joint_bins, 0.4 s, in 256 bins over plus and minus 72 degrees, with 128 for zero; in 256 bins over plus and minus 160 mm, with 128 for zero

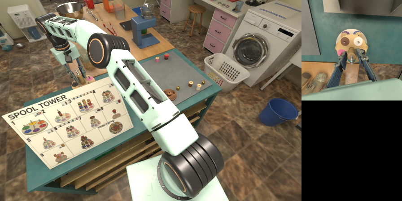R joints -18 68 34 37 -31 81 -173, 637 322 152, -1 0 -100, -50 87 1, 35. Torso joints 432. Base. Head -18 54. Camera -10 113 698, 56 -18 -81, -30 -95 0

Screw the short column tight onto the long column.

130 128 133 129 123 128 158 28 128 128 128 128 128 128
